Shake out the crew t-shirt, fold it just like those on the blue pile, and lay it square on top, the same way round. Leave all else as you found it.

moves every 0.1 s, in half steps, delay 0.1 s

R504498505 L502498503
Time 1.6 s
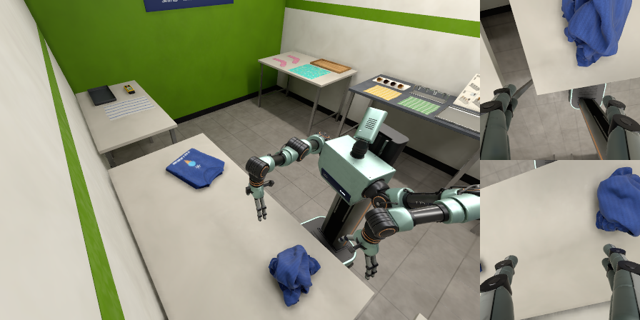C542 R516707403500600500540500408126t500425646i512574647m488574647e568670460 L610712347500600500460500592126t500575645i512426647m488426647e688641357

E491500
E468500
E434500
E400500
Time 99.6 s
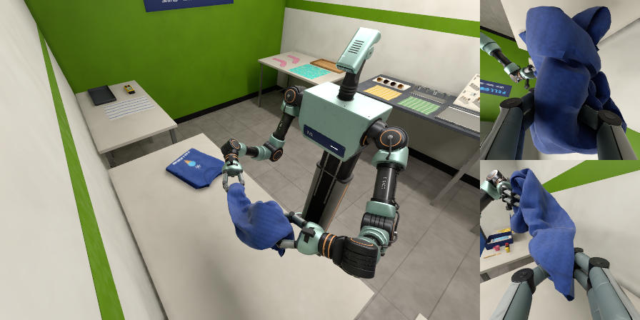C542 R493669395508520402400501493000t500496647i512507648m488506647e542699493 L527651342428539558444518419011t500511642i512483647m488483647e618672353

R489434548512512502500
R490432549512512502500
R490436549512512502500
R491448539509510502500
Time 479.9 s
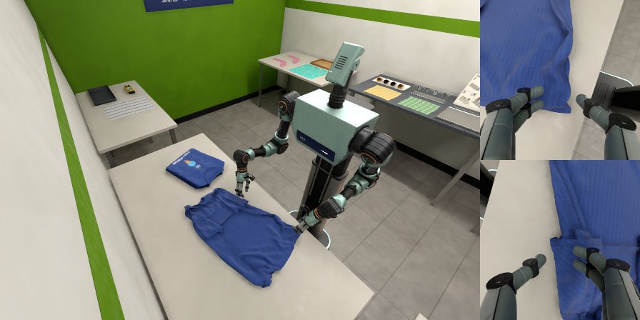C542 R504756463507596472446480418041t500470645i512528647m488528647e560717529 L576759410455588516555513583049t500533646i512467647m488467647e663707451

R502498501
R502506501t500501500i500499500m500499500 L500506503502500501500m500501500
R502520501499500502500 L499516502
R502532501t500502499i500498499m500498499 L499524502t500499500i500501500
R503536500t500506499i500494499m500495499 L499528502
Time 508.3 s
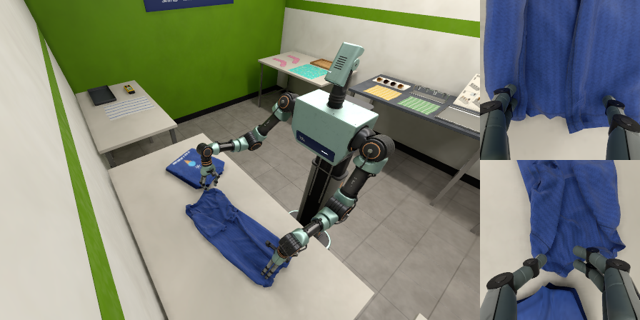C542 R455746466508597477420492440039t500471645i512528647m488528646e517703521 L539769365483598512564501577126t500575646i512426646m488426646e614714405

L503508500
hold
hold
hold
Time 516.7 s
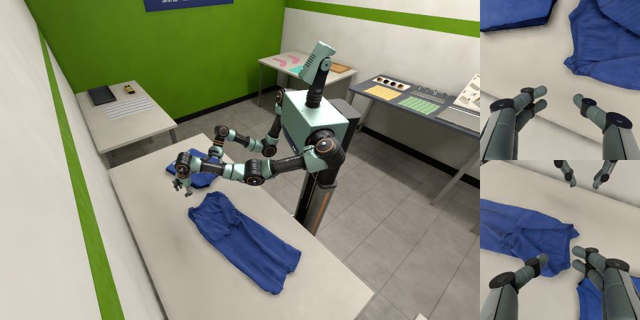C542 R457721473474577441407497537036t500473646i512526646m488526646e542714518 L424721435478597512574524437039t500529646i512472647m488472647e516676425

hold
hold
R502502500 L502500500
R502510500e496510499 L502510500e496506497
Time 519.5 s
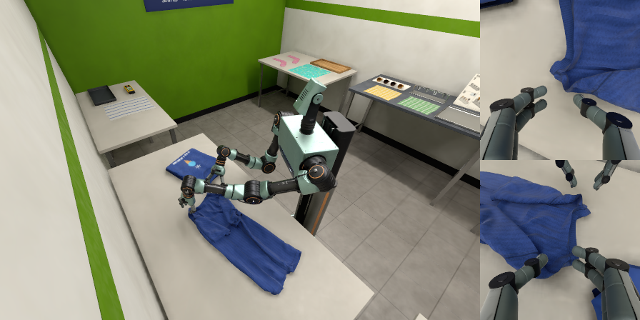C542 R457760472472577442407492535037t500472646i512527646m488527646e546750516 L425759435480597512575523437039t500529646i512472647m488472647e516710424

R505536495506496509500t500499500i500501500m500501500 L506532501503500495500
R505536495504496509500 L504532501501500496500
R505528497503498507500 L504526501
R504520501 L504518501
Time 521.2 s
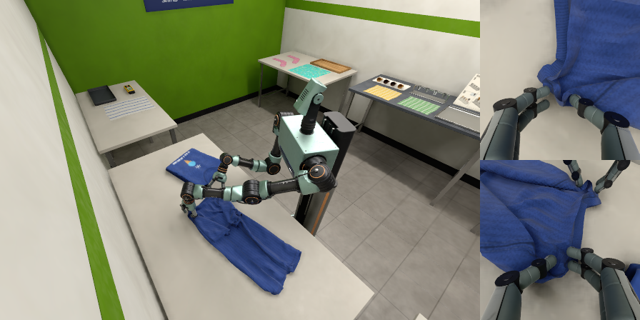C542 R457771471468577445406484532000t500495637i512511641m488512642e551751515 L425769435484598514575521437028t500522644i512477646m488477646e514707422

Rt500497505i500501503m500499502 L502502502t500477491i500518494m500518494
R500498500t500495505i500504503m500501502 Lt500475488i500521492m500520492
R498500502t500492504i500505503m500503502 Lt500483492i500515495m500515495
Rt500490504i500506503m500506503 L502500500t500491497i500509498m500509498
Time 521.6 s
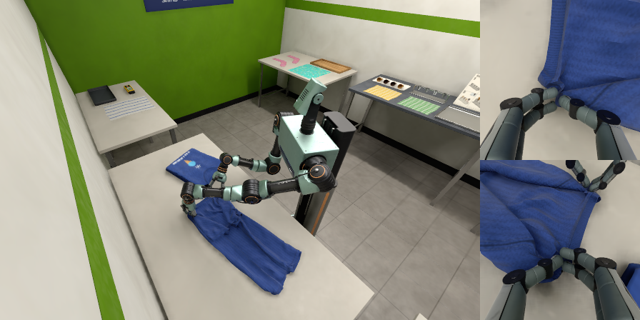C542 R457771472468577445407484532000t500494641i512509643m488509643e551751516 L425770436484598514575521437000t500506639i512489642m488490642e514707422

R498500500t500489504i500507503m500508504 L502500500t500494499i500508499m500507499
Rt500494503i500504502m500507504 L502500502t500493498m500508498
R498500500t500497502m500506504
Rt500501501i500498500m500503502 L500500500t500492497i500509497m500508498
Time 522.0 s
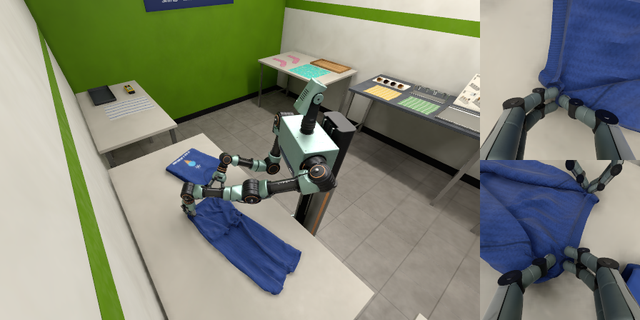C542 R457771472468577445407484532013t500484645i512515646m488512645e550750516 L425770436484598514575521437000t500507641i512490644m488490644e513706422

R498502502t500507497i500494498m500497499 L500500500
R498502502t500516493i500487495m500489496 L500500500t500489496i500511496m500510497
Rt500524488i500481492m500482493 L502502500t500486493i500514494m500513494
R500500500t500521488i500483492m500482492 L502502500t500483491i500516493m500516493
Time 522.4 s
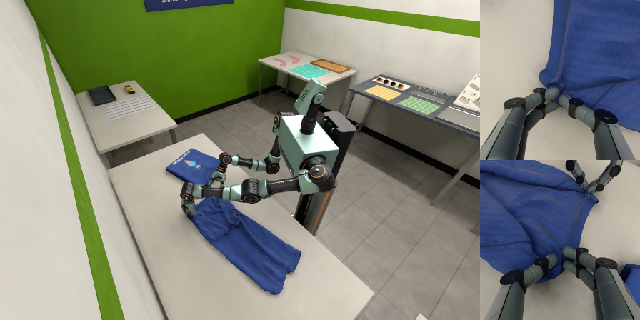C542 R456771472468577445407484532003t500490643i512510645m488510645e550750516 L424770436484598514575521437000t500507642i512490645m488490645e513705422

R500500500t500517490i500487494m500483493 L502502500t500480488i500519491m500518491
Rt500517490i500489495m500482492
R498500502t500515491i500491496m500484493 L502502502i500520491m500519491
Rt500518489i500488494m500482491 Lt500480488
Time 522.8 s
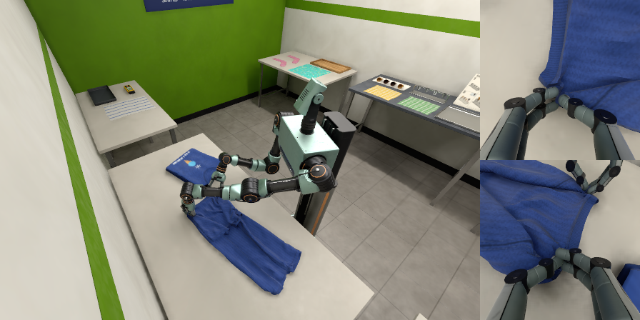C542 R456771472468577445407484532000t500496641i512501642m488507644e549750516 L424771436484598514575521437000t500506642i512490645m488491645e512703422

Rt500519489
Rm500481491 Lt500479488i500520490
hold
hold
Ri500488494
hold
hold
Rt500519488
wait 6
R500488498498500500500 L502490498502500500500
R501476496 L505476495504500503500
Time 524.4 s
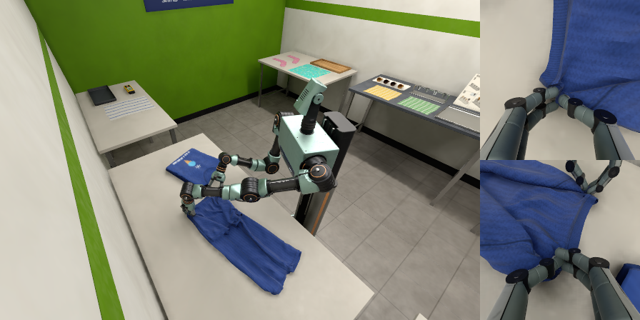C542 R456770472468577445406484532000t500497641i512501642m488508645e549750517 L424771436484598514575521437000t500506642i512490645m488491645e512703422

R501466496498498502500t500517490i500489494m500482491 L505468493503498505500
R503464495496498501500t500512494i500493497m500486494 L507466493503498505500
R503464496495500503500t500506498i500498500m500491497 L507464495505500505500
R503468496t500505498i500499500 L507466495503500505500
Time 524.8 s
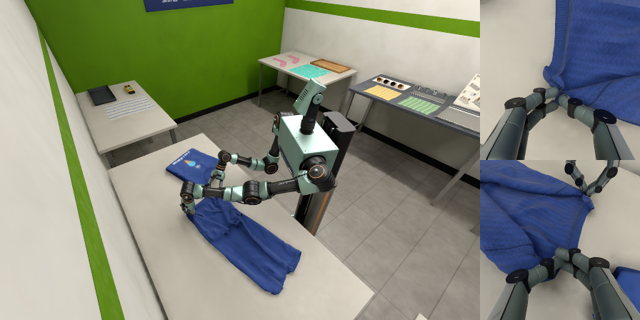C542 R455764471468575442406485531000t500497642i512501643m488508645e547750516 L424765435481597516575525438000t500504641i512492645m488492645e515710422

R501478496498500502500t500506498i500497499 L505478497i500519491m500518491
R500490498t500507497m500490496 L502490498502500502500
Lt500481488
L502498500500500500500
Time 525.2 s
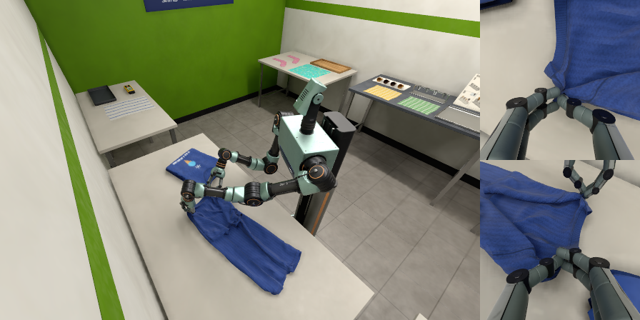C542 R455761471468574442407484532000t500496642i512503644m488508646e546750516 L424761435479596517574527439000t500504641i512492645m488493644e516711423

Ri500495498 Lt500480488
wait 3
Rm500489496 Lm500518491
hold
L504498499
Rt500508496
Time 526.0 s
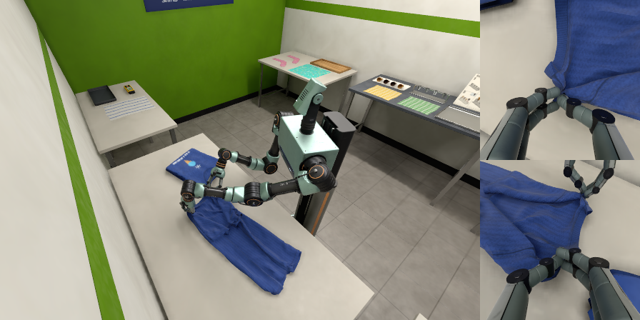C542 R455761471468574441406484532000t500496643i512502644m488508646e546750516 L424761435479596517574527439000t500504641i512492645m488493645e516711423

R498490502 L498490502504500503500
R495480505502500502500 L491478502507500507500
R490472508503500505500 L487472504508500510500
R490470508503502507500 L489472504508502510500
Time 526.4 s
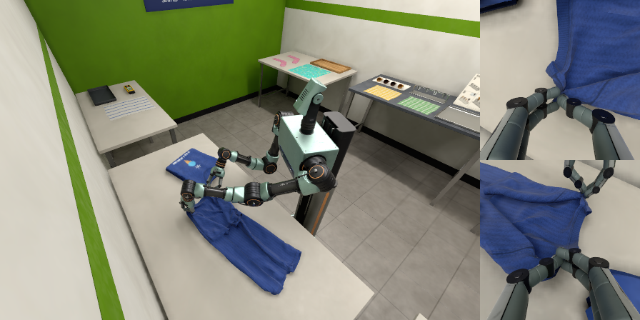C542 R454759472467574442407483532000t500496643i512502644m488508647e545749516 L423759435476595520573531440000t500504641i512492645m488493645e516712422

R491470506 L489470504508502510500
R491472506501502504500 L489470504508500510500
R490472508501500504500 L487472504509500508500
R490472508503500505500 L487472506511500508500
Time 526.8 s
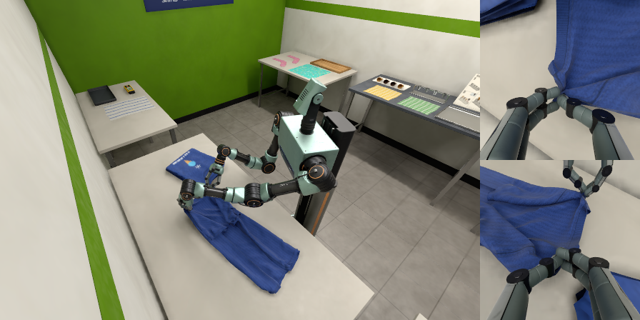C542 R452754473464574443407480532000t500496643i512502644m488508647e542749517 L420754436471592525571538441000t500504641i512492645m488493645e516712421

R488470508503502505500 L487470506510502510500
R488468508503502507500 L488468510508502510500
R488466510503500507500 L488468510509502508500
R487468512503500505500 L487468512509500508500
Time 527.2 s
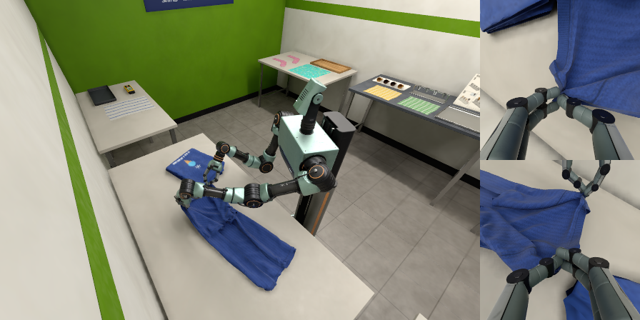C542 R449747475461574445409475533000t500496643i512502644m488508647e538748517 L417747438465588532568547443000t500504641i512492645m488493645e515710420

R486468511503500505500 L486468509509500508500
R486468509503500507500 L486468509509502508500
R488468510503500507500 L488468510509502508500
R488468508503500505500 L488468510509502506500
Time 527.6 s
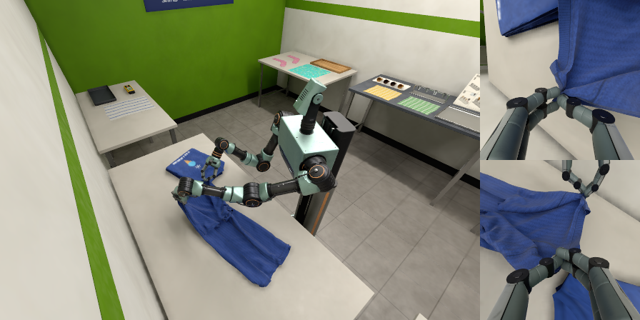C542 R446742477458573446409472532000t500496643i512502644m488508647e534746518 L414742440462585537565553446000t500504641i512492645m488493645e514708419

R493476507 L493476507507500505500
R497490504502500502500
R502498500 Li500519490
R502498498 L502496500
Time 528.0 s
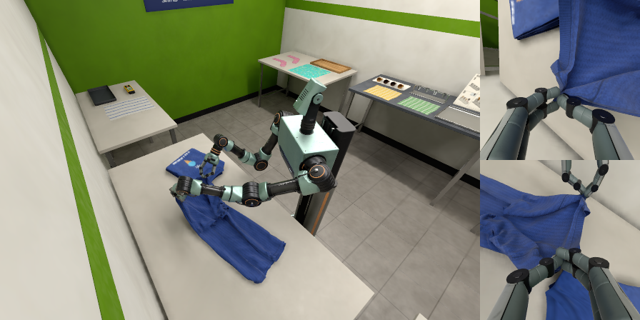C542 R444738479456573448410469532000t500496643i512502644m488508647e531745519 L411738441459582541563558448000t500504641i512492645m488493645e514707419

hold
hold
hold
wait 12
B495505501
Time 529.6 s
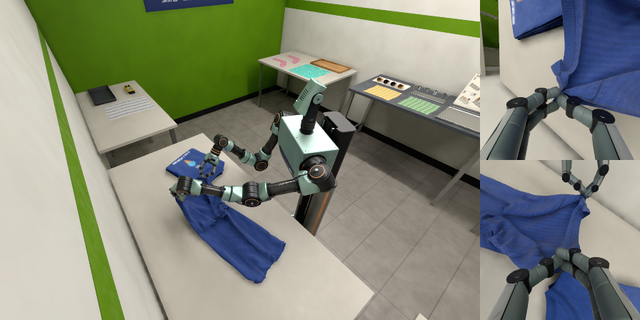C542 R444738478456573448410469532000t500496643i512502644m488508647e531745519 L411738442459582541563558448000t500504641i512492645m488493645e514707419

B488514502
B478525504
B470534506
B463541508
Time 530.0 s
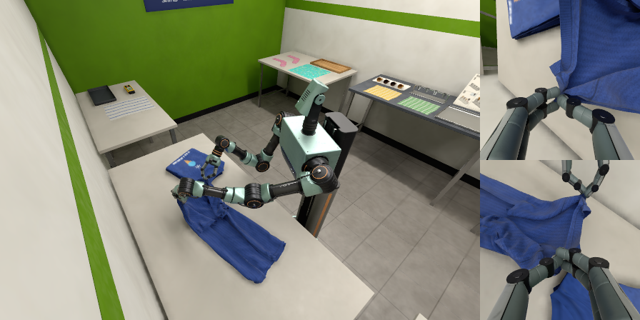C542 R451738472457573447410469531000t500496643i512502644m488508647e540745511 L418738435459582540563557448000t500504641i512492645m488493645e523707411

B459547508
B457549509
B456550509
B457548509
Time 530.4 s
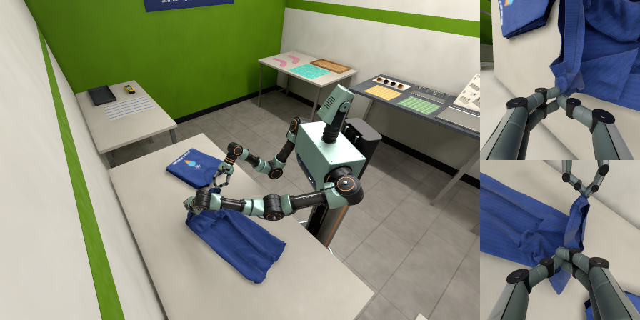C542 R469738455458573446409469529000t500496643i512502644m488508647e554745498 L437738417458582540564558450000t500504641i512492645m488493645e540707398

B460545508
B466538507
B473531505
B482521504
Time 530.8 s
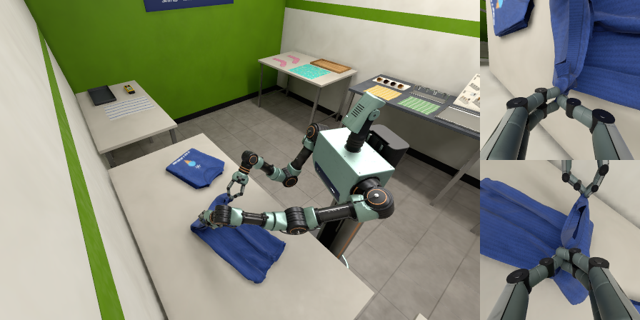C542 R491737435459573446409469527000t500496643i512502644m488508647e576745480 L460737397457581539565558452000t500504641i512492645m488493645e565707379

B491511502
hold
hold
hold
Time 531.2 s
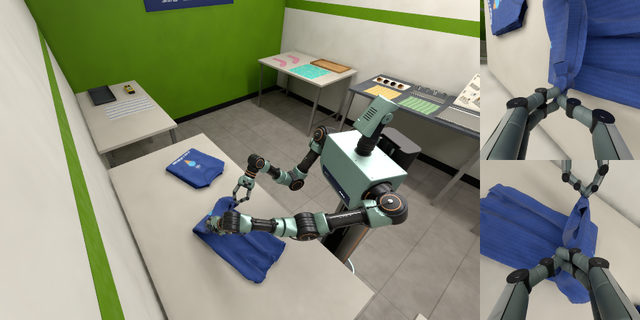C542 R495738432459573445409469526000t500496643i512502644m488508647e579745478 L464738393457581539566558452000t500504641i512492645m488493645e568707376

L506496500
L509494498500500500500
hold
L502498501
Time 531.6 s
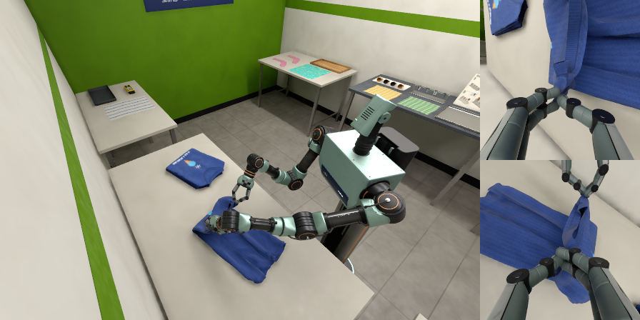C542 R495738432459573445409469526000t500496643i512502644m488508647e579745478 L465738393457582538566558452000t500504641i512492645m488493645e568707377

hold
hold
hold
B499501500
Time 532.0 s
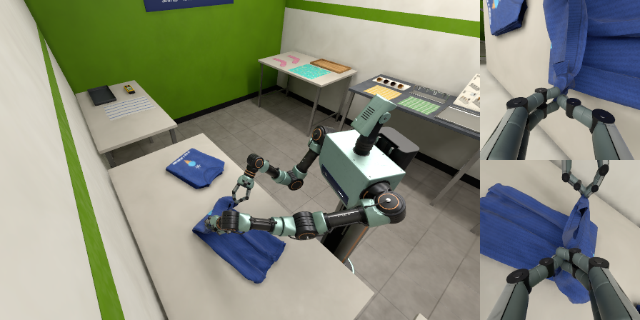C542 R495738432460573445409469526000t500496643i512502644m488508647e579745478 L464738394457582538566557452000t500504641i512492645m488493645e568707377

B494507502
B484518504
B474529506
B466538507
